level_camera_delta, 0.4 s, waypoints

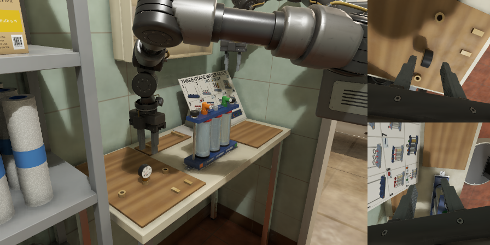R 220 168 1196, 0 100 0, 92 0 -39, 41. L -110 360 759, 0 100 0, 82 0 -58, 42. Base. Camera 481, 0 34 94, 100 -1 0

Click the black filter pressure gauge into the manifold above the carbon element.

R500500500 L487517483500511500500 B500500500
